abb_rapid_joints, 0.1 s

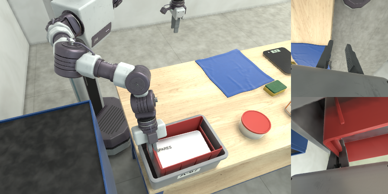R joints 112 40 -124 66 -67 -3 -21, 675 -473 101, 36 -32 -87, 69 72 2, 2. L joints 138 31 -123 110 -72 36 22, 470 202 202, 0 0 -100, -64 77 0, 36. Torso joints 705. Camera 794 -774 804, -30 59 -75, 89 46 0
T_ROB_R: MoveAbsJ [112.4,40.4,-124.5,65.9,-66.8,-3.4,-21.0], vmax, fine, tool0;
T_ROB_R: g_MoveTo 2.3;
T_ROB_L: MoveAbsJ [138.1,31.4,-122.8,109.6,-72.1,35.6,22.1], vmax, fine, tool0;
T_ROB_L: g_MoveTo 36.3;
Set_torso [704.7];

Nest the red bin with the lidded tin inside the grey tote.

T_ROB_R: MoveAbsJ [110.9,41.7,-123.8,67.3,-64.9,-4.7,-20.5], vmax, fine, tool0;
T_ROB_R: g_MoveTo 0.0;
T_ROB_L: MoveAbsJ [138.2,31.4,-122.8,109.7,-72.1,35.6,22.1], vmax, fine, tool0;
